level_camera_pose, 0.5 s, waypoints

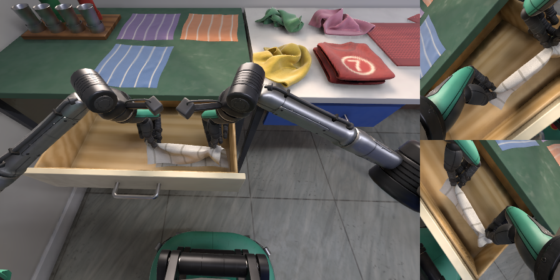R 1 400 233, -1 94 -34, -40 31 86, 0, tips 12 42 124, 18 50 125, 3 50 127, -13 48 121, -28 49 109. L -169 415 250, -1 94 -34, -23 -34 -91, 0, tips 16 -38 125, 23 -53 126, 3 -51 127, -13 -47 122, -27 -49 110. Base. Camera 1151, -1 85 52, 100 1 0
R500600308499594466460531586000t500500500i500500500m500500500r500500500l500500500 L458604312499594466477466409000t500500500i500500500m500500500r500500500l500500500 B500500500

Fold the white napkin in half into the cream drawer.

R500600309499594466453530583000t505524489i501486494m502491495 Lt501472488i497516494m502509495r500501500
